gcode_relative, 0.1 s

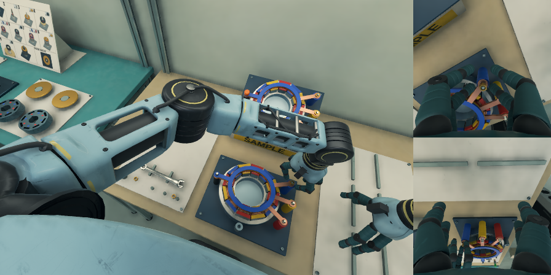R 351 -291 987, 0 26 -97, -100 1 0, 112, tips 19 -66 132, 19 66 131, -19 66 131, -19 -66 131. L 427 -145 975, 7 -4 -100, -50 -86 0, 24, tips 18 21 131, 19 -20 131, -19 -20 131, -19 20 131. Base. Camera 119 23 1532, 51 21 -83, 38 -93 0

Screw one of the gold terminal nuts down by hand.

T2 G91 G1 X0.0 Y0.0 Z0.0 A0.0 B0.0 C0.0 S3.6
T2 M100 (thumb) 0.0 -9.0 -3.0
T2 M100 (index) 0.0 13.2 -5.0
T2 M100 (middle) 0.0 12.2 -5.0
T2 M100 (ring) 0.0 -13.2 -5.0
